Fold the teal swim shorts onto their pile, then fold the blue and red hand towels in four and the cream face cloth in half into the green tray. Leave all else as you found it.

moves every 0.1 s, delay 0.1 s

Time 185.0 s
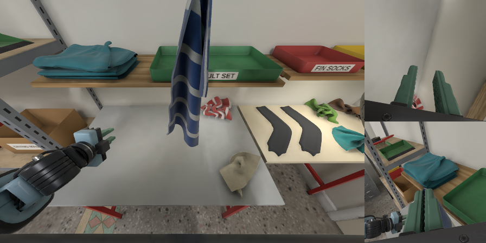C546 R513484320418526551553500585002e603532291 L434591325504547588500412548024e371587234 E500546

hold
hold
hold
hold
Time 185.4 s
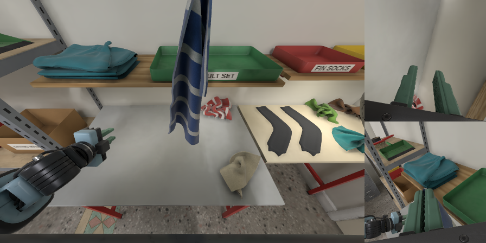C546 R513484320418526551553500585002e603532291 L434591325504547588500412548024e371587234 E500546

hold
hold
hold
hold
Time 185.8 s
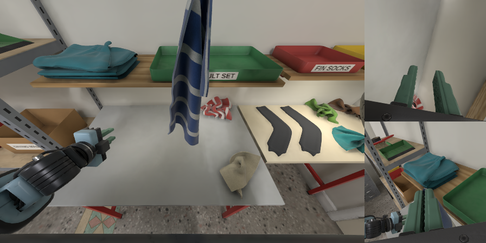C546 R513484320418526551553500585002e603532291 L434591325504547588500412548024e371587234 E500546

hold
hold
hold
hold
R500500501
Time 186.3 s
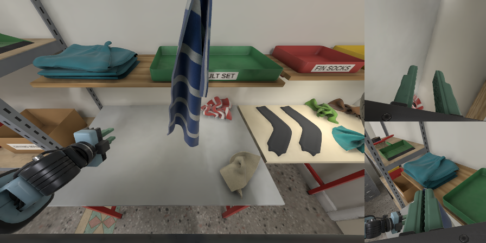C546 R513484320418526551553500585002e603532291 L434591325504547588500412548024e371587234 E500546

R501500502 B498501500
R502500504 B496502500
R503500505 B494504500
R504500507 B492505500
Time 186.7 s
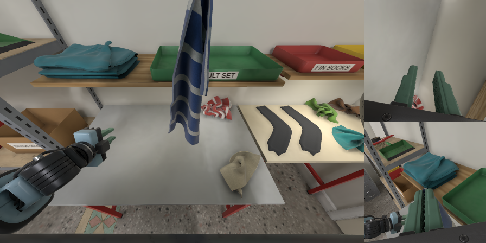C546 R513484321418526551553500585002e603532292 L434591325504548588500412548024e371587234 E500546

R505500510 B490505500
R506500511 B489506500
R507499511 B488506500
R506499513 B487507500
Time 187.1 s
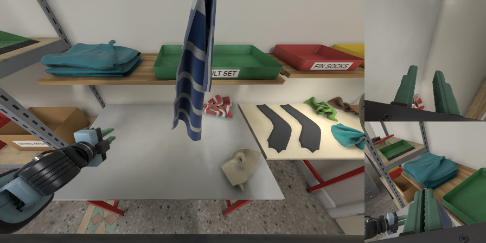C546 R516484326418526551553500585002e604534292 L434591325504547588500412547024e372587234 E500546

R507500513 B486507500
R507500513 B486507500
R507500513 B487507500
R506500512 B488507500
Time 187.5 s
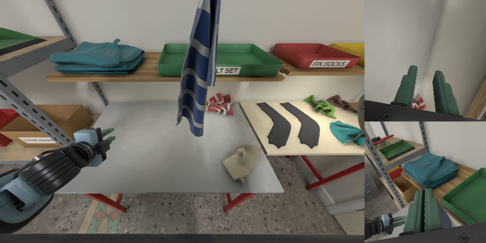C546 R519484332418526551553500585002e604535292 L434591325504547588500412547024e372587235 E500546

R506501512 B489506500
R505501510 B490505500
R505500508 L500500500 B492504500
R504500506 B494504500
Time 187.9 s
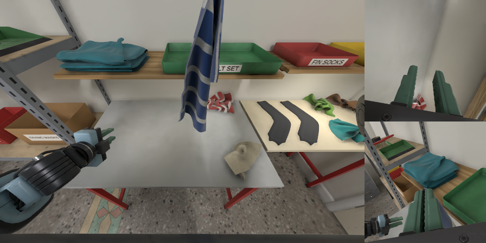C546 R522484336418526551553500585002e604535292 L434591325504547588500412547024e372587234 E500546

R502500505 B496503500
hold
hold
hold
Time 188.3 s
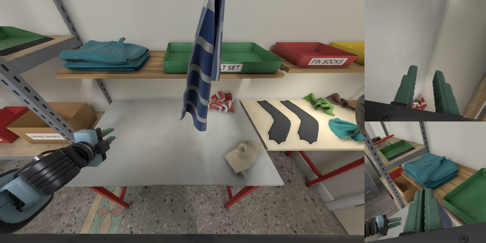C546 R522484338418526551553500585002e604535291 L434591325504547588500412547024e372587234 E500546

hold
hold
hold
hold
